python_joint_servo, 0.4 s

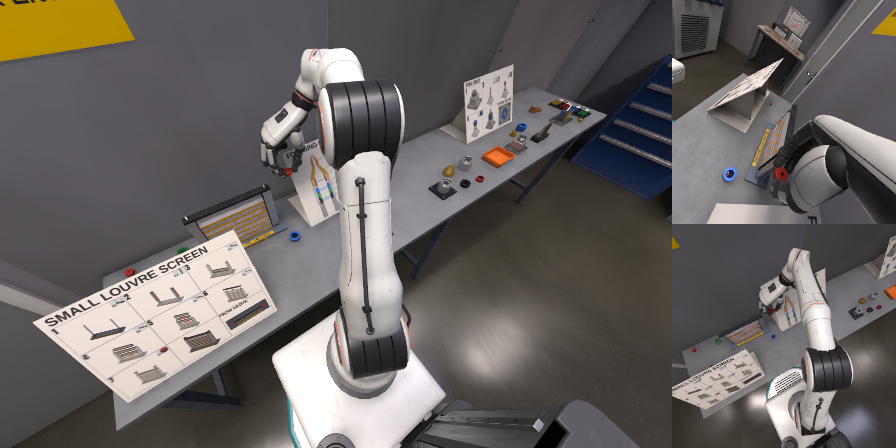R joints 24 25 81 3 104 -145, 601 -104 274, 0 -1 -100, 14 99 -1, 18, tips 22 47 176, 34 85 177, 8 87 178, -14 62 79, -31 60 72. Torso joints 538. Base. Head -34 52. Camera 4 113 778, 51 -34 -79, -56 -83 0
arm.servo_j([0.413, 0.441, 1.410, 0.046, 1.815, -2.524])
arm.gripper.move(0.018)
arm.move_thumb(0.022, 0.047, 0.176)
arm.move_index(0.034, 0.085, 0.177)
arm.move_middle(0.008, 0.087, 0.178)
arm.move_ring(-0.014, 0.062, 0.079)
arm.move_little(-0.031, 0.060, 0.072)
torso.move(0.538)
base.move(0.000, 0.000, 0.000)
head.move(-0.592, 0.907)

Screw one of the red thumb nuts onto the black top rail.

arm.servo_j([0.273, 0.536, 1.238, -0.043, 1.972, -2.626])
arm.gripper.move(0.003)
arm.move_thumb(0.023, 0.062, 0.171)
arm.move_index(0.032, 0.078, 0.176)
arm.move_middle(0.008, 0.079, 0.175)
arm.move_ring(-0.014, 0.061, 0.079)
arm.move_little(-0.030, 0.059, 0.072)
